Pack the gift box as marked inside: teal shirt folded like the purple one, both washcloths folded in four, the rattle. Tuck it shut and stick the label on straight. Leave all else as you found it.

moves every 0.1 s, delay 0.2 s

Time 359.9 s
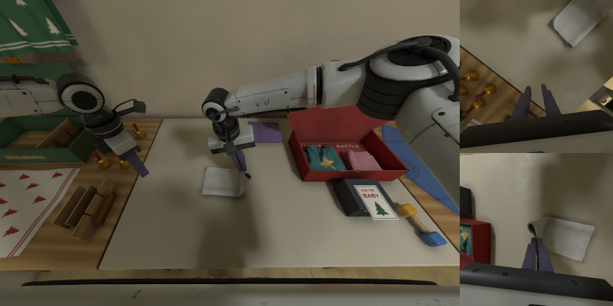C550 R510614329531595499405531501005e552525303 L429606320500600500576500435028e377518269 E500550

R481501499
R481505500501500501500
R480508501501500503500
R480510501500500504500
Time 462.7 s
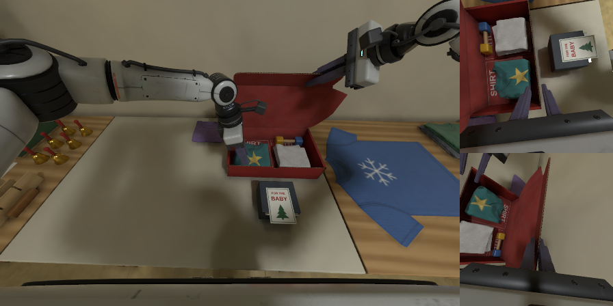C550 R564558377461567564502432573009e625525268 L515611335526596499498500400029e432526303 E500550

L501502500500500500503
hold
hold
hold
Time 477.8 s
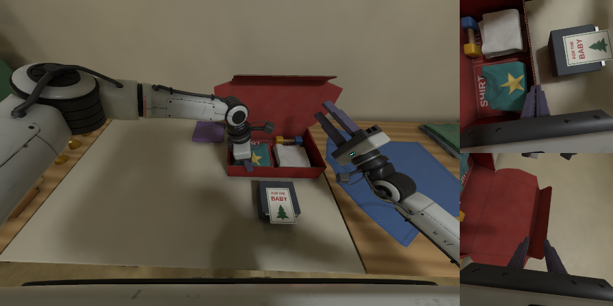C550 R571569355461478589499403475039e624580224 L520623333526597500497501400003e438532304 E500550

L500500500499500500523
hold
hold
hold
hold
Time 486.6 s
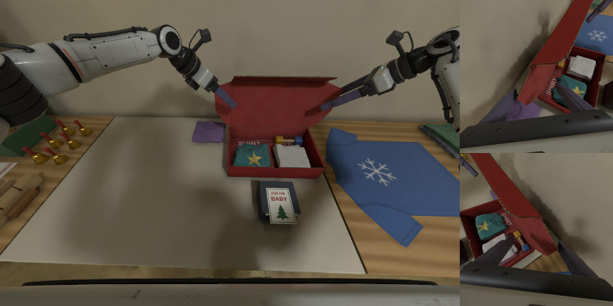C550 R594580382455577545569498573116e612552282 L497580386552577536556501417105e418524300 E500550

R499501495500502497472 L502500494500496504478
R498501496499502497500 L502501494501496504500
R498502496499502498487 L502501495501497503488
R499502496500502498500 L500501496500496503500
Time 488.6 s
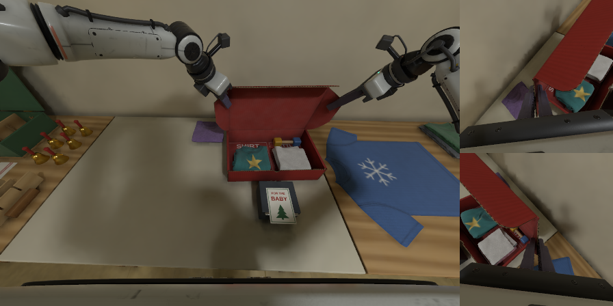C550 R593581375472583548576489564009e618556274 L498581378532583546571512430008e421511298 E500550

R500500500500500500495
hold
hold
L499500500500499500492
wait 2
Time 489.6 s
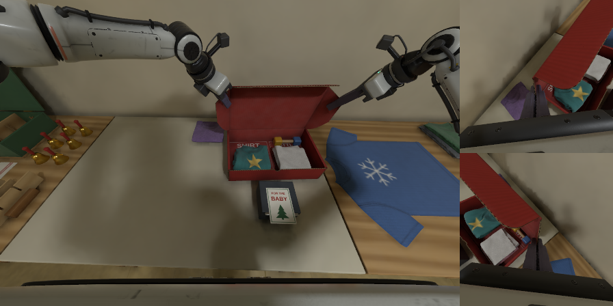C550 R592581375470583547576490564003e618556275 L498581378533583545571510430002e421511298 E500550

hold
hold
hold
hold
hold
hold
hold
hold
hold
R503499501
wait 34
R502499499501503498500 L498500501502498501500
R502499498501505498500 L498500501502495501500
R501500498502507499500 L499500500502493501500
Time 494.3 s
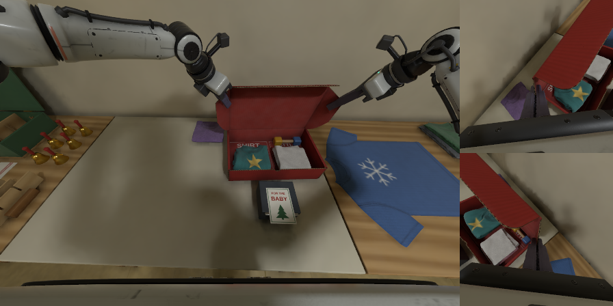C550 R592581375471583548577490564003e618556274 L498581378533583546571510431002e421511298 E500550

R501501497502508499500 L499500499502492501500
R501500497501508499500 L499500499502492500500
R501500497501507499500 L499500499502491500500
R501501496501508499500 L499500499502491500500
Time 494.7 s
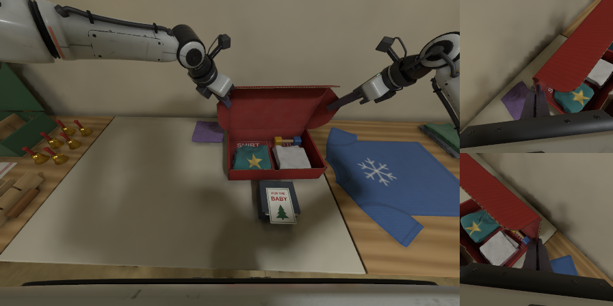C550 R592581374474581552582490556003e620557271 L498581377529581550578510438002e422508297 E500550

R501501496501508499500 L499500499502491500500
R501501496501508499500 L499500499502491500500
R501501496501508499500 L500501499502491500500e512489498
R501501496501508499500 L500501499502491500500
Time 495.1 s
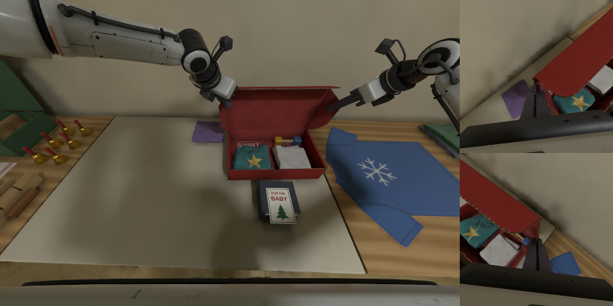C550 R591582372478580556587491548003e622558268 L499581377524580555585510448002e424506296 E500550

R501500497501508499500 L500500499502491500500
R500500497501508499500 L500500499502491500500
R500500497501508499500 L501500499501492500500
R500501497501507499500 L500500499501493501500
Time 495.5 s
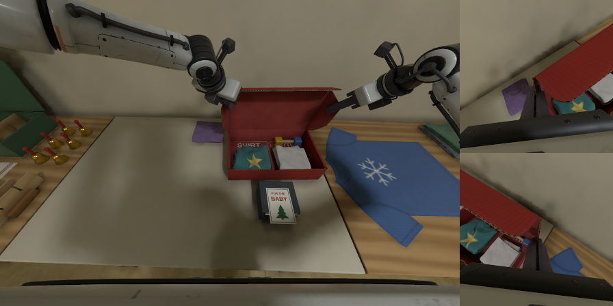C550 R591582371483579559592491538003e623559265 L500582376519578559591508460002e428503296 E500550

R500501498501507499500 L500501499502493501500
R500501498501505499500 L499501499501494501500
R501500499500504499500 L499501499501495501500
hold
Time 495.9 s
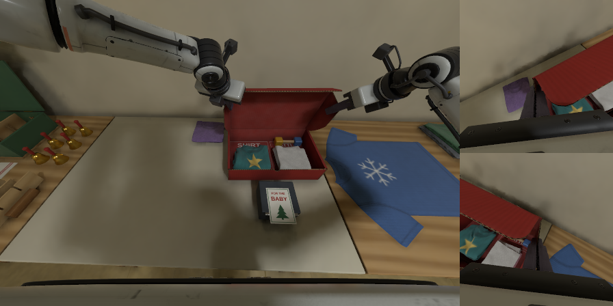C550 R590583370487578562595492530003e624560264 L500582376515577562594507468002e431502296 E500550

L499501500
hold
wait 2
R501500498501503498500 L500501498501498501500
R500501496502505498500 L500502496502496501500
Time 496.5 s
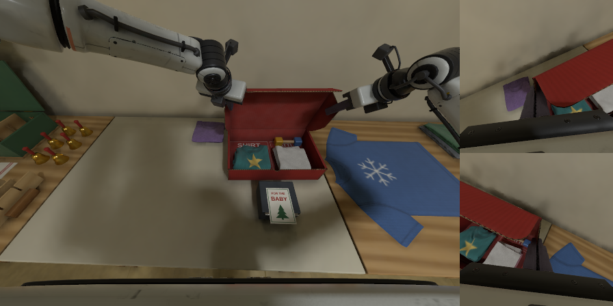C550 R590583370487578561595493529003e624560264 L500582376514577562595507470002e432502296 E500550

R499501494502507499500 L501502495503494500500
R498501494502508500490 L502502495503493500500
R498502495502508500500 L502502495503493500500e509502502
R498502495502508500500 L502502495503493500500e507505503
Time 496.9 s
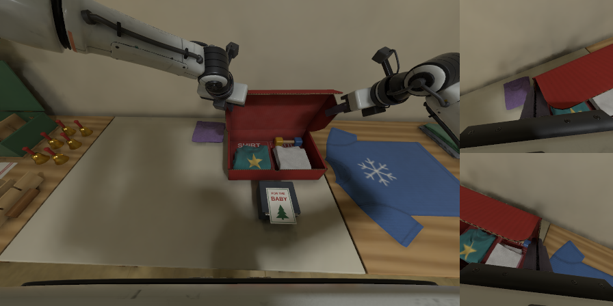C550 R589583368491576565598493521003e625561261 L501582374511575565597506477002e434501296 E500550

R498502495502508499500 L503502496502493500500
R498502495502508499500 L503502496503493500500
R498502495502508499500 L503503496503493500500
R498502495502507499500 L503503496503493500500
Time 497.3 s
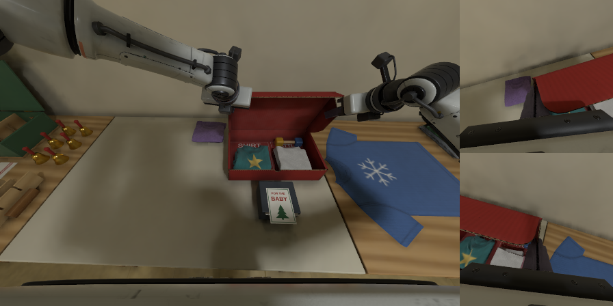C550 R588584366497573569600496509003e626562259 L501583373506572569599504488002e436502296 E500550

R498502496502507499500 L503503495503493500500
R498501496502508499500 L502503495503493500500
R498502496502508499500 L502503495503493500500
R498502496502507500500 L502503495503493500500
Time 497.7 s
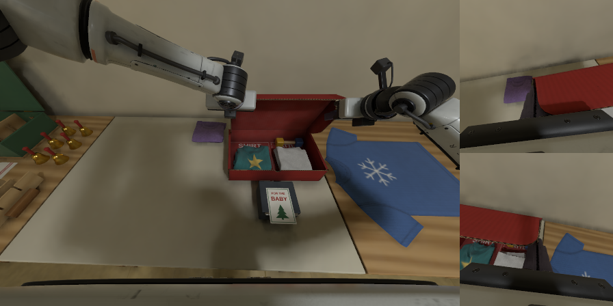C550 R588585364503570571600499497003e625564258 L502583371501569572600501498002e439502297 E500550

R498502496502507499500 L502502496502494500500
R498501497502506499500 L502502496502494500500
R498501497501505499500 L501503497502495500500
R499501498501504498500 L501503498501496501500
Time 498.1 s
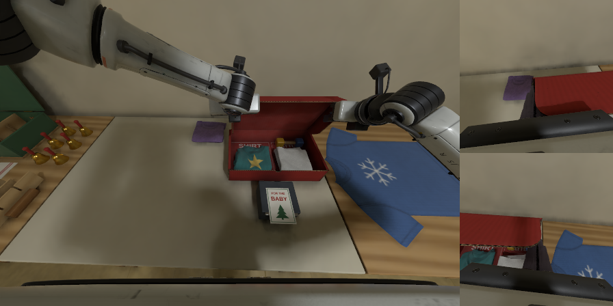C550 R587586362508567574599502488003e625566257 L502584370497567574600498507002e442503297 E500550

hold
L501502499
R499500499
hold
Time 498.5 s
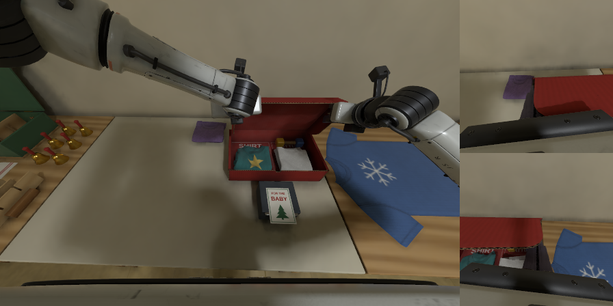C550 R587586362509567574599503484003e624567257 L502584369495566575600497509002e443503297 E500550

R499500499500500497505
hold
hold
R499500500
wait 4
R499501498501500498500 L500503497502499501500
R498503496503500498500 L501504494504499501500
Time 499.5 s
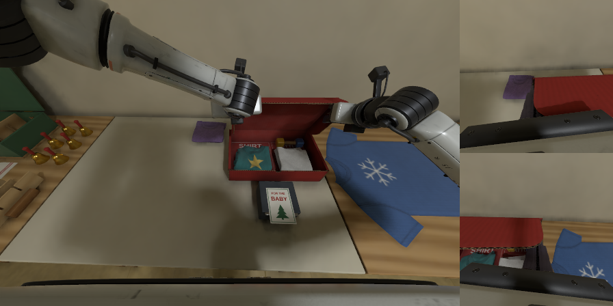C550 R587586362510567574599503484003e624567257 L503584369495566575600497509002e443503297 E500550

R499506493505500497500 L501505491505499502500e512498498
R499507491506499497500 L501506489506499502500
R499507490506499498500 L501507489507499502500
R498507490505500498500 L500507490507499501500
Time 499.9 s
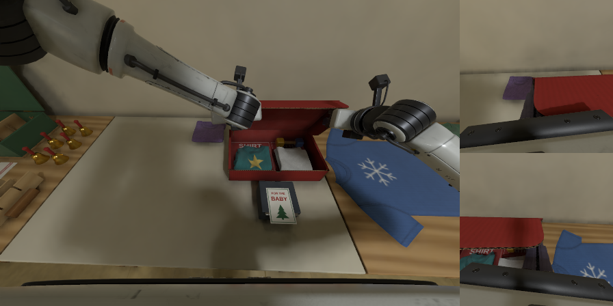C550 R586588359510560579599503485003e627567251 L502585366495559580600496509002e445503297 E500550

R498508490502500498500 L501508490508499501500
R498510490499499499500 L501508490508499502500e511513504
R499511490 L502508491507499502500e510516505
R499511490 L502508491507499501500e510517505
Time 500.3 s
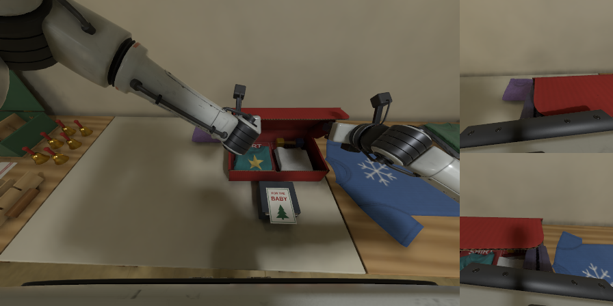C550 R586590356509554584599505486003e630566244 L502588362496550587599494508002e447506298 E500550

R499510492497500499500 L501508491507499501500e510518505
R499510493 L501508491507499501500e509518505
R500509494 L502506493505499501500e507515504
R500507495497500498500 L502505495503499501500e505513503
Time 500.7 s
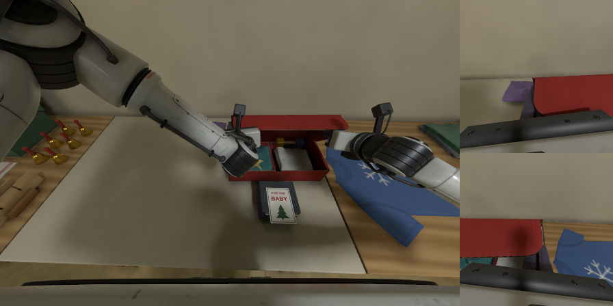C550 R586594352507554584599506487003e631564240 L502590359495540592599493508002e450512300 E500550

Le503510502
L502503498501500501500
hold
hold
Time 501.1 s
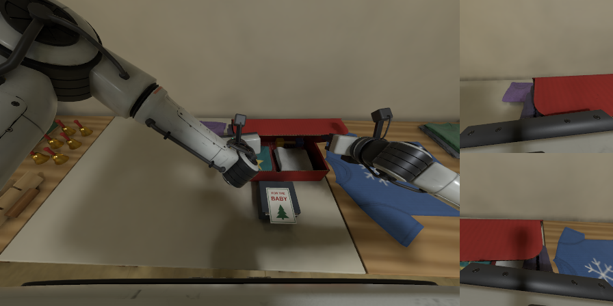C550 R586595352507554584599506488003e632563239 L502591358495537593599493508002e449515301 E500550

R500505496 L502504498502500501500e503508502
R500509494 L502506497503500501500e503513503
R500512492497500498500 L501507496504500501500e504516503
R500514491496500498500 L501507496505500501500e504518503
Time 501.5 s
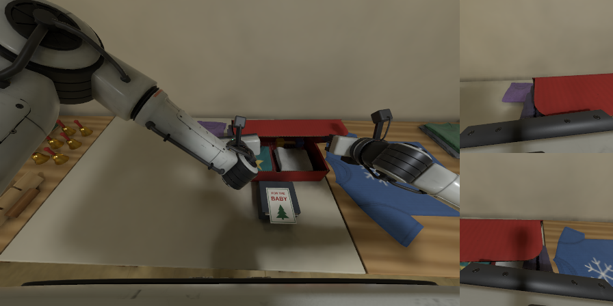C550 R586597351507554584599507488003e632563238 L502592357496535593600494507002e449518302 E500550

R500514491496500497500 L501508495506501501500e504519503
R498513493496499497500 L501508495506501501500e505518502
R496512494497498497500e491523494 L501508495505501502500e504519502
R498512494e481544486 L501508495505500502500e503519502
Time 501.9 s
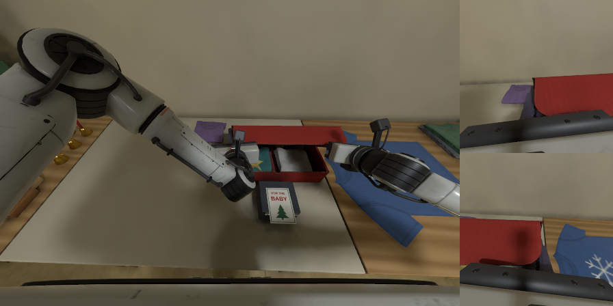C550 R586601348505555584599506490004e633561236 L502594355497527596600494505002e450525303 E500550

R499513494497500497505e474553483 L501509495505501502500e505520501
R501513494497500497500e469552484 L502508495505501502500e504519500
R501512494497500497500e468545487 L502508496505501501500e504518500
R501512495496500497500e470536491 L502507496504500501500e503517500
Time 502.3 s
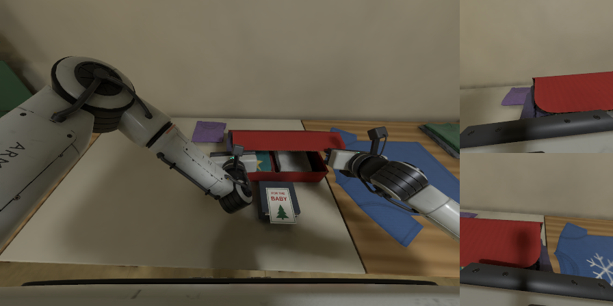C550 R586604346504554584600505492004e624580227 L502596353498519598600495503002e451532303 E500550

R501510496e473528496 L502506496503500501500e501515500
R500509496496501498500e478521499 L501505497502500502500e500513500
Re487513502
hold
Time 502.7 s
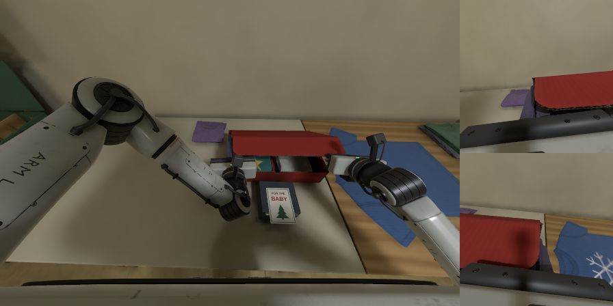C550 R587607344504554584600503493004e613592222 L502598352498513599600496502002e451538303 E500550

hold
R500505499497501499515
R500505499497501499511
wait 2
R499504499
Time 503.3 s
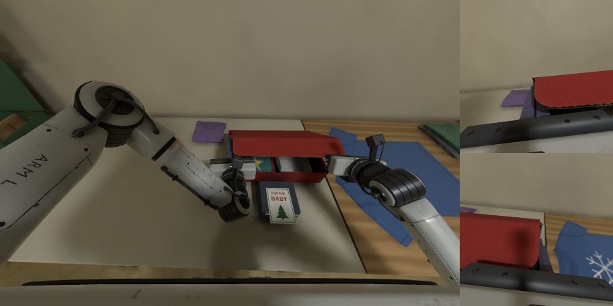C550 R587607344504554584600503493007e612593222 L502598352499513599600496502002e451539303 E500550

L501502499
hold
hold
hold
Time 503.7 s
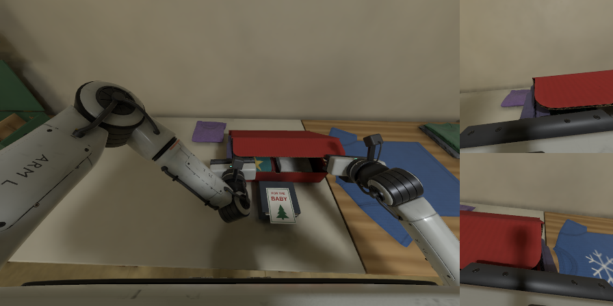C550 R587608344505556583600502493015e612593222 L502598352498513599600496502002e451539303 E500550

hold
R500500499
R500498497
R500497495500500500500
R499496495
R499496496
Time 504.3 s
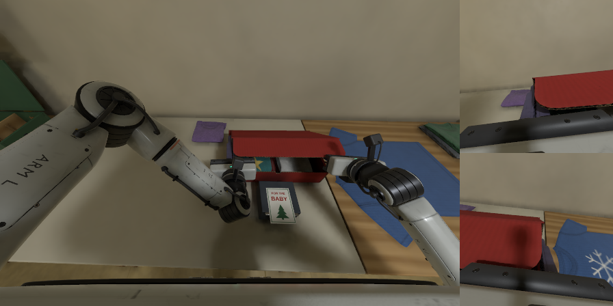C550 R587608343505556583600502492015e612593222 L502598352498513599600496502002e451539303 E500550

R499496496501500500500
R500496495
R500496495
R500496495
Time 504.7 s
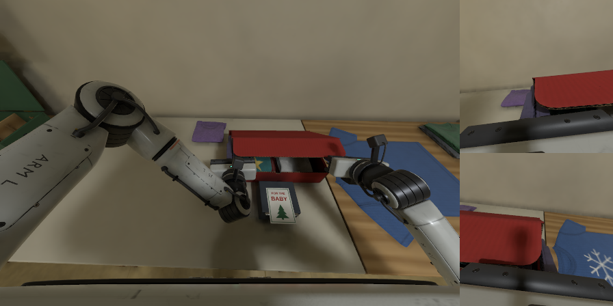C550 R586606341505555583600502493015e612593220 L502598352499513599600496502002e451539303 E500550

R499496495500500501500
R499496495
R500496496
R500496496500499500500
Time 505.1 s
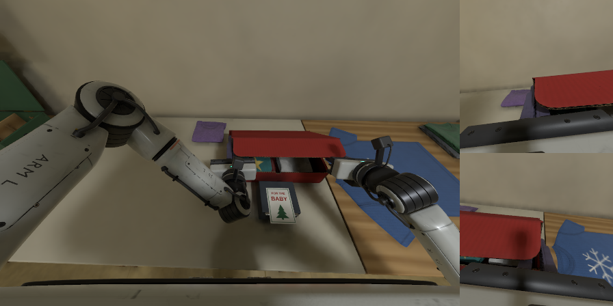C550 R586605339505555583600503493015e613592218 L502598352499513599600496502002e451539303 E500550

R500497495
R499497495500500500500
R499497495
R500497495
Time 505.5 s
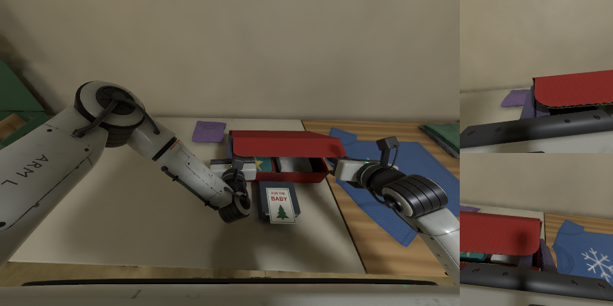C550 R586603337504555584600502494015e613591216 L502598352499513599600496502002e451539303 E500550

R500497495499500500500
R499497495
R500497496
R500498496
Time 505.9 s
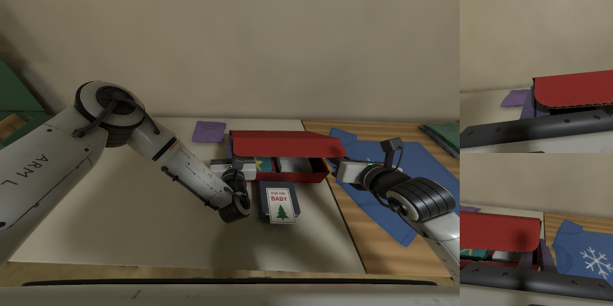C550 R586602335505555583600502493015e614590215 L502598352499513599600496502002e451539303 E500550

R500497495499500500500
R501497495
R502497496499500500500
R502497496
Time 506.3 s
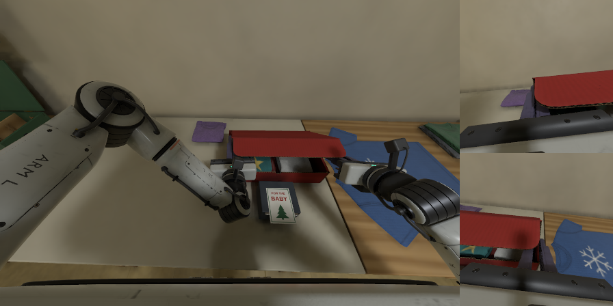C550 R586600333504556583600502493015e614589214 L502598352499513599600496502002e451539303 E500550

R502496496499500500500
R502496496e506493499
R503497497499500500500e506493499
R504498498
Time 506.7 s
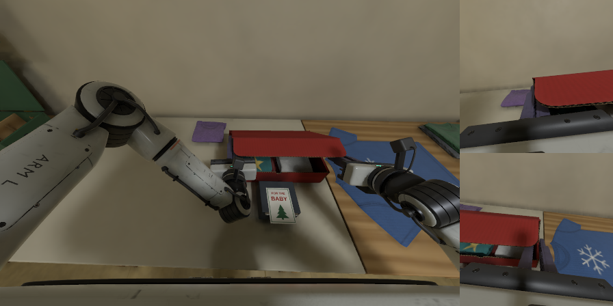C550 R587599331504557582600502493015e616587213 L502598352499513599600497502002e451539303 E500550

R505499499498500501500
R506499499
R506499499499500500500
R505499499499500500500
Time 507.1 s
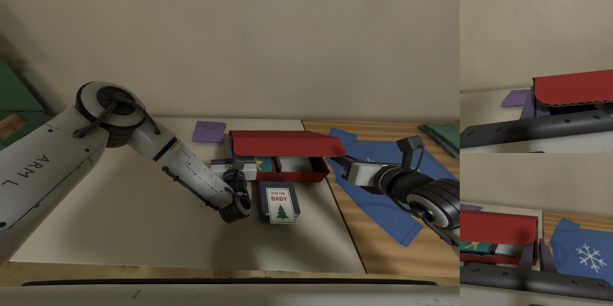C550 R589598330504558581600503493015e618586213 L502598352498513599600497502002e451539303 E500550

R505499499498500500500
R506499499
R505499500499500500500
R505500500
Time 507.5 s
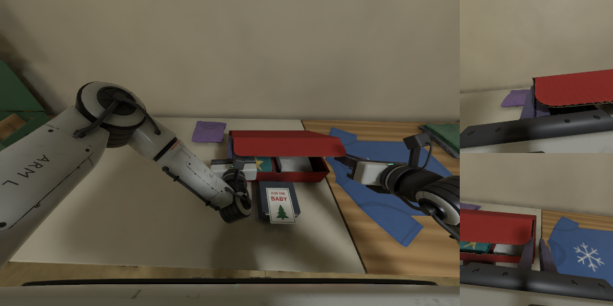C550 R591598330504560580600502493015e619584212 L502598352498513599600497502002e451539303 E500550

R506500500499500500500
R506500499
R506499499499500500500
R506500499499500500500
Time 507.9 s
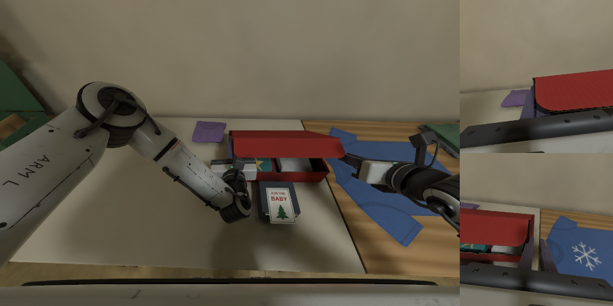C550 R594597329504561579600502493015e620583212 L502599352498513599600497502002e451539303 E500550

R506500500
R505500500499500500500
R505500500
R506500500499500500500
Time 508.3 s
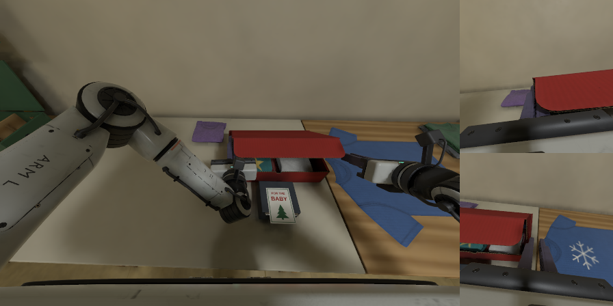C550 R596597329504562579600502494015e620582211 L502599352498513599600497502002e451539303 E500550

R505500500
hold
hold
R500499501499500500505
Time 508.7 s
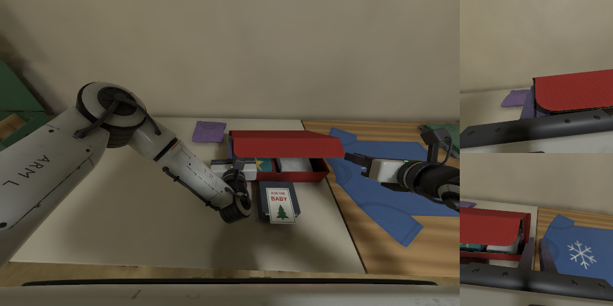C550 R598597329504563578600502494015e621581211 L502599352498513599600497502002e451539303 E500550

R500490504497500500500
R500479507494500500507
R499470509491499500500e528463539
R498466510490499500511
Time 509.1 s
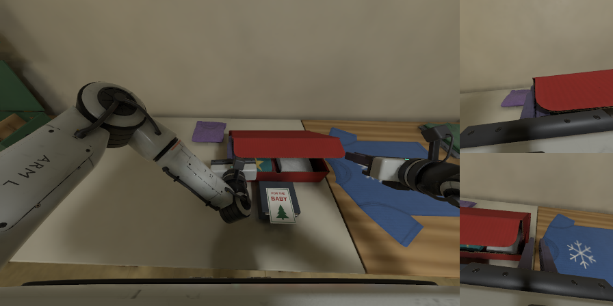C550 R598594330504565576600502493015e625577217 L502599352498513599600497502002e451539303 E500550

R499472508491500500500
R499482507492500500500
R499487506493499500500e510461517
R499488506494499500510e504477517
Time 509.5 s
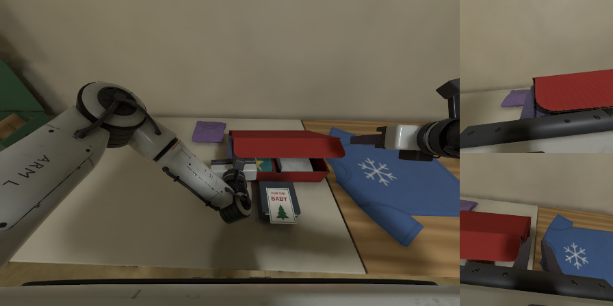C550 R598581334503575566600501494026e635556232 L502598351498512599600497502002e451539303 E500550

R496492507494500501500e498497523
R492494508495500501500e493510528
R489495509494499500510e489516534
R480495512492499500500
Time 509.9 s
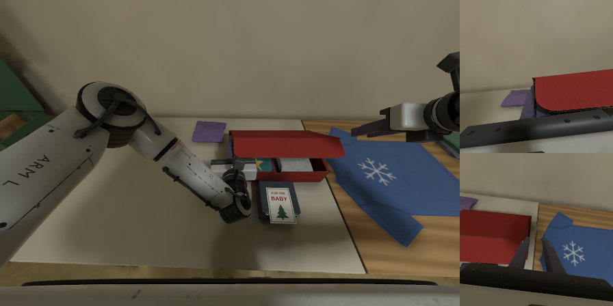C550 R597577336503581558600501494036e635552242 L502598352498512599600497502002e451539303 E500550

R469494516491499500510
R460495518491499500500e470502559
R457496519491500500510e472487552
R458496519490500499500e474477546
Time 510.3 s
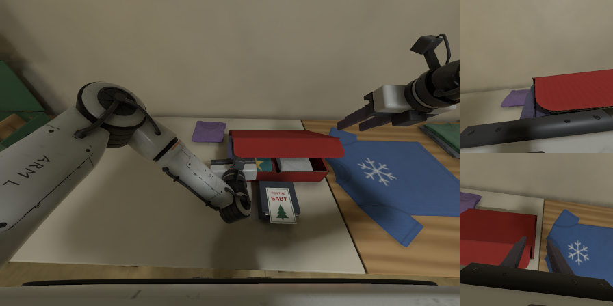C550 R586575342502588548600501496056e624557265 L502598351498512599600497502002e451539303 E500550

R460497518490499500506e475472539
R464499518493499500500e476475531
R468502518495499501500e478480524
R471507519e482483518
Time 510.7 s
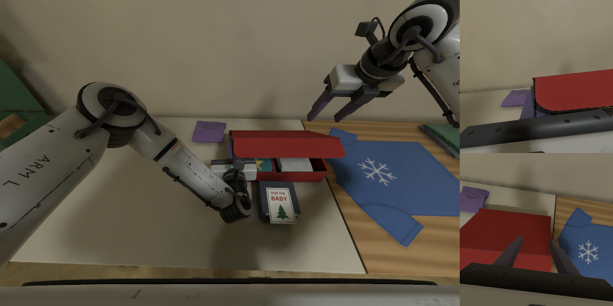C550 R568574350502594534600499496072e612546283 L502598351498512599600497502002e451539303 E500550

R473512520e483488515
R474517520
R474522520501500500504
R475527520
